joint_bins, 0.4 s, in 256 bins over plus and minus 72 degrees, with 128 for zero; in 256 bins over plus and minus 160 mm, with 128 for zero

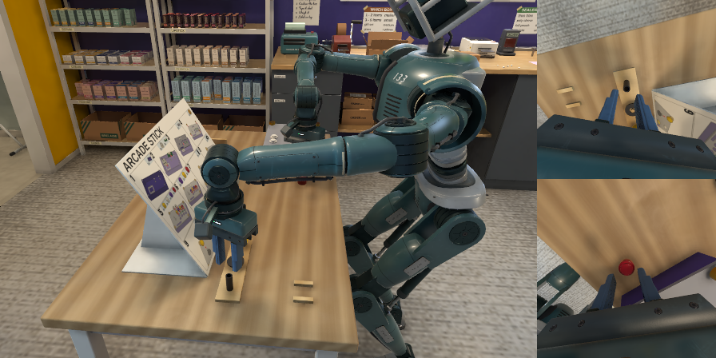R joints 97 3 -98 96 -84 82 24, 368 74 66, 0 0 -100, 92 -38 0, 39. L joints 105 62 -114 60 -78 84 -119, 506 535 81, 0 0 -100, 90 -43 0, 29. Torso joints 327. Base. Camera 373 1076 572, 9 -87 -49, -100 -10 0

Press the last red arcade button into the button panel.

128 128 128 128 128 128 128 89 127 127 128 126 128 128 126 68 128 128 128 128
